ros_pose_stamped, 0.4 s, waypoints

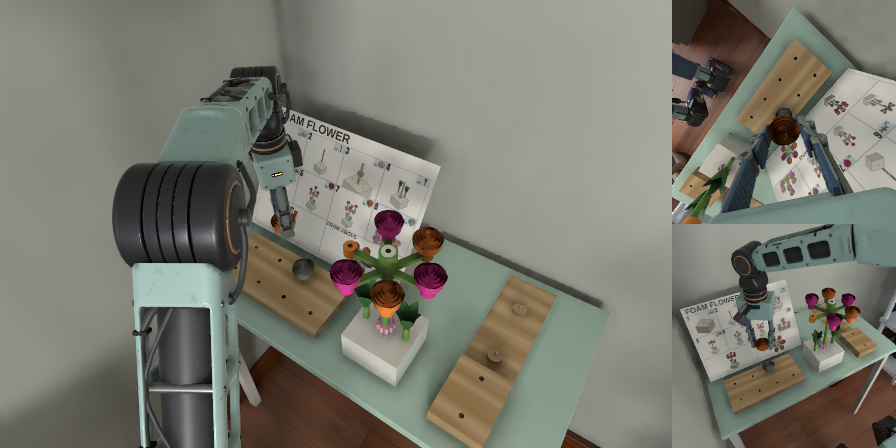R 502 314 206, 1 1 -100, 59 81 1, 46. Base. Camera 84 -157 842, 53 43 -73, 58 -81 -6
pose: {position: {x: 0.5025, y: 0.3137, z: 0.2063}, orientation: {x: 0.311, y: 0.950, z: 0.005, w: 0.002}}
gripper: {position: 0.0455}
base: {forward: 0.0000, left: 0.0000, turn_left: 0.000}

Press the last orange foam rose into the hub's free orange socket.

pose: {position: {x: 0.4846, y: 0.1885, z: 0.3082}, orientation: {x: 0.254, y: 0.967, z: -0.001, w: -0.001}}
gripper: {position: 0.0358}
base: {forward: 0.0001, left: 0.0000, turn_left: 0.000}
